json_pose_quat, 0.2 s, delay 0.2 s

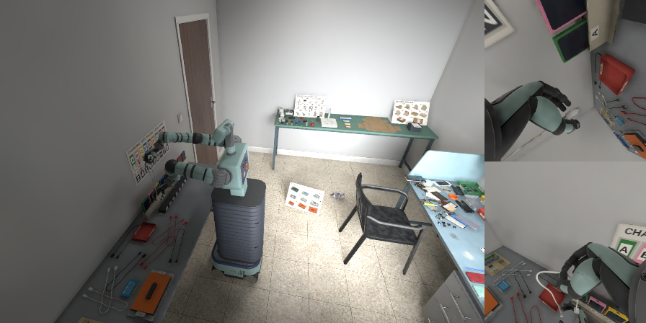R 514 250 1278, -21 69 -70, 98 19 -11, 0, tips 14 34 90, 16 45 91, 5 38 54. L 506 267 990, -27 91 -31, -96 -28 0, 28, tips 13 -19 105, 18 -59 105, 3 -60 105. Base. Camera -353 1381 2147, 18 -81 -55, -98 -21 -1
{"right": {"position": [0.514, 0.250, 1.278], "rotation": [0.330, -0.602, -0.697, -0.208], "gripper": 0.000, "thumb": [0.014, 0.034, 0.090], "index": [0.016, 0.045, 0.091], "middle": [0.005, 0.038, 0.054]}, "left": {"position": [0.506, 0.267, 0.990], "rotation": [0.350, -0.648, 0.486, 0.471], "gripper": 0.028, "thumb": [0.013, -0.019, 0.105], "index": [0.018, -0.059, 0.105], "middle": [0.003, -0.060, 0.105]}, "base": [0.000, 0.000, 0.000]}

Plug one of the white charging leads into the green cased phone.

{"right": {"position": [0.513, 0.250, 1.278], "thumb": [0.015, 0.039, 0.089], "index": [0.017, 0.042, 0.090]}, "left": {"position": [0.507, 0.270, 0.989], "gripper": 0.017, "thumb": [0.013, -0.029, 0.103], "index": [0.018, -0.055, 0.104], "middle": [0.003, -0.057, 0.105]}, "base": [0.000, 0.000, 0.001]}
